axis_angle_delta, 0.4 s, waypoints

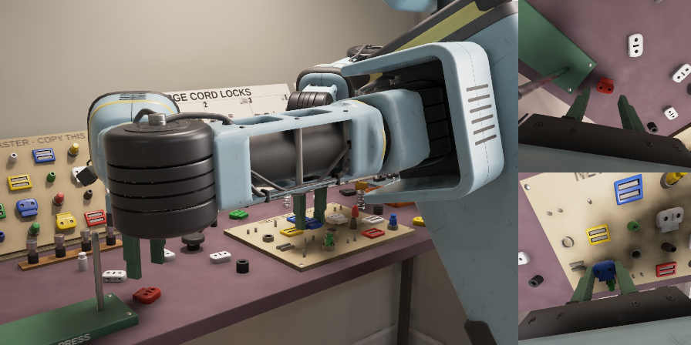R 343 71 53, -2 0 -100, -22 -98 0, 37. L 404 408 61, 0 0 -100, 29 -96 0, 50. Base. Camera -239 890 397, 63 -73 -24, -76 -65 0

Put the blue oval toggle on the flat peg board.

right position: -0.1 -0.1 -0.6; rotation: 0.26 -0.91 0.32 0.5; gripper: 2.9
left position: 0.0 0.0 0.0
base: 0.0 0.0 0.0
